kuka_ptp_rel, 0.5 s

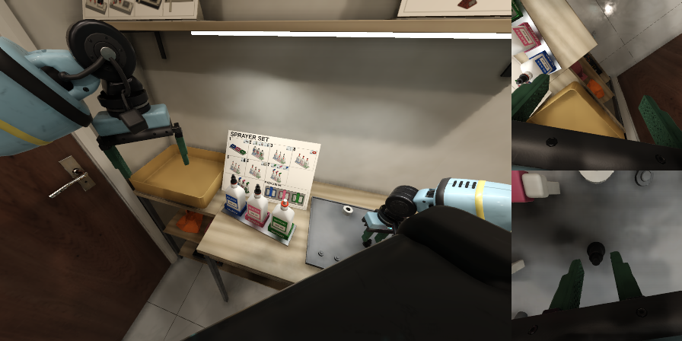R joints 72 97 -100 111 78 -54 45, 243 -538 53, 0 0 -100, 46 89 0, 34. L joints 108 16 -72 84 -84 111 -110, 467 61 404, 0 0 -100, 0 100 0, 110. Torso joints 505. Base. Camera 109 -32 640, 71 -29 -65, -37 -93 0

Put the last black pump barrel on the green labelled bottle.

R: PTP_REL {A1 -2.19, A2 -2.95, A3 -1.81, A4 -3.02, A5 -1.23, A6 3.94, A7 0.96}
